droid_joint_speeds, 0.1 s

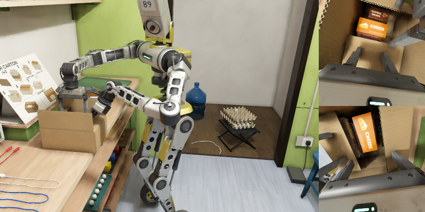R joints 84 0 -82 57 80 -93 1, 523 23 152, 1 0 -100, 82 -57 1, 110. L joints 49 46 -56 119 50 -72 28, 470 117 132, 49 -33 -81, -57 -82 0, 60. Torso joints 442. Base. Camera 733 1264 675, -45 -81 -38, -88 48 1

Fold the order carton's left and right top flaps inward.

[-0.09, 0.01, -0.03, 0.05, -0.06, 0.07, 0.05, 0.00, 0.00, -0.01, 0.00, -0.02, 0.00, 0.01, -0.01, 0.45, 0.000, 0.000, 0.000, 0.00]
